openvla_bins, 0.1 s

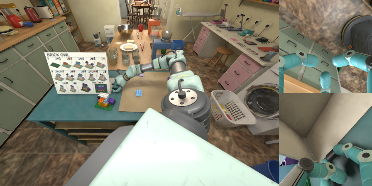R -219 -41 755, -76 48 44, 64 44 63, 28, tips 0 26 111, 20 13 146, -14 9 146. L -523 389 119, 0 64 77, 41 -70 59, 27, tips 0 22 133, 18 -11 133, -18 -10 133. Base. Head -54 50. Camera 1436, 0 -64 -77

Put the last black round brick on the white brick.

129 127 127 128 128 128 23 128 128 128 128 128 128 128 128 128 128 128 128 128 128 128 48 128 128 128 128 128 128 128 128 128 128 128 128 128 128
